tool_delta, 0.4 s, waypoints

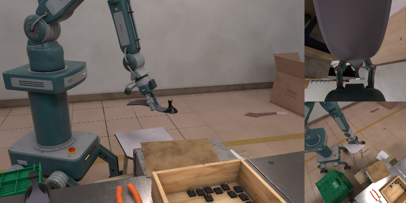R 18 391 922, 44 88 -19, 37 1 93, 40. Base. Camera 1115, 1 37 93, 100 -2 0

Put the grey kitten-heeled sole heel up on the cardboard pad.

R396384457502502501491 B500500500
